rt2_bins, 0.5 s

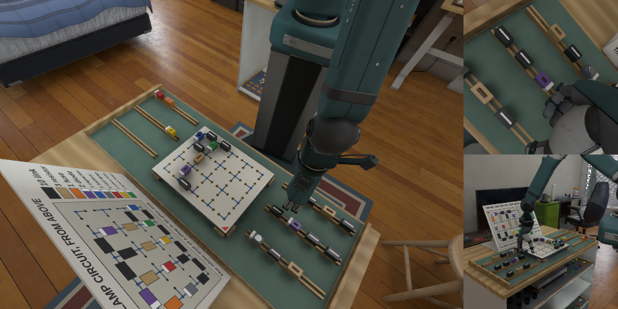R 465 147 97, -60 9 -80, 79 -12 -60, 25, tips 12 35 125, 23 74 99, 5 76 105. Base. Camera 785 68 599, -53 -20 -83, -43 90 5

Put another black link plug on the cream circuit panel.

0 116 157 124 128 128 128 189 128 128 128 128 128 128 128 128 128 128 128 128
